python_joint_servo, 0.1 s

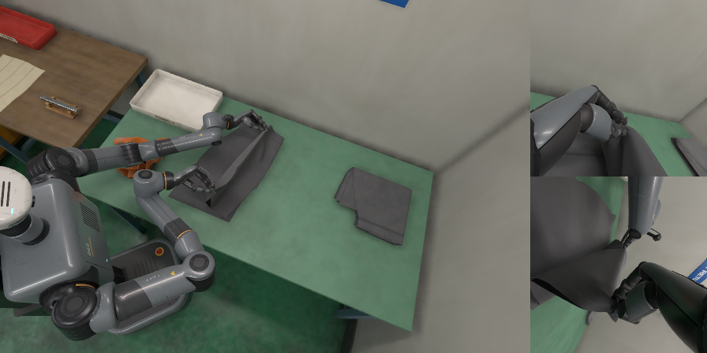R joints 77 22 -90 115 8 -112 36, 499 56 181, 62 -67 -40, 73 68 0, 0, tips 16 35 124, 24 50 125, 6 51 126, -13 48 121. L joints 33 26 -13 70 23 -24 86, 814 264 121, 64 -68 -35, -73 -68 0, 0, tips 16 -39 125, 24 -53 126, 6 -54 125, -13 -48 121. Torso joints 605. Base. Camera 434 -388 1162, 25 37 -90, 90 -42 8
right.servo_j([1.350, 0.380, -1.575, 2.007, 0.139, -1.950, 0.635])
right.gripper.move(0.000)
right.move_thumb(0.016, 0.035, 0.124)
right.move_index(0.024, 0.050, 0.125)
right.move_middle(0.006, 0.051, 0.126)
right.move_ring(-0.013, 0.048, 0.121)
left.servo_j([0.575, 0.445, -0.219, 1.217, 0.401, -0.425, 1.493])
left.gripper.move(0.000)
left.move_thumb(0.016, -0.039, 0.125)
left.move_index(0.024, -0.053, 0.126)
left.move_middle(0.006, -0.054, 0.125)
left.move_ring(-0.013, -0.048, 0.121)
torso.move(0.605)
base.move(0.000, 0.000, 0.000)

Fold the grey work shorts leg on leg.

right.servo_j([1.355, 0.363, -1.595, 1.992, 0.127, -1.962, 0.633])
right.move_thumb(0.020, 0.065, 0.111)
right.move_index(0.023, 0.033, 0.117)
right.move_middle(0.006, 0.039, 0.120)
left.servo_j([0.571, 0.445, -0.217, 1.215, 0.407, -0.413, 1.491])
left.move_thumb(0.021, -0.071, 0.110)
left.move_index(0.022, -0.033, 0.117)
left.move_middle(0.006, -0.046, 0.121)
left.move_ring(-0.012, -0.048, 0.121)
